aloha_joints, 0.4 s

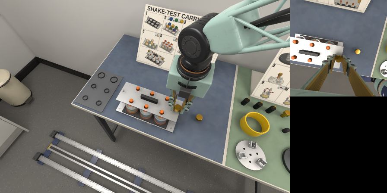R joints 27 33 102 -1 46 61, 702 -348 114, -1 -1 -100, -100 -5 1, 28. Torso joints 59. Base. Camera 713 -27 680, 20 -47 -86, -92 -39 0
[0.472, 0.579, 1.773, -0.018, 0.796, 1.057, 0.16, 0.059, 0.000, 0.000, 0.000]

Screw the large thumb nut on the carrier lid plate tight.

[0.472, 0.579, 1.773, -0.020, 0.794, 1.218, 0.00, 0.059, 0.000, 0.000, 0.000]
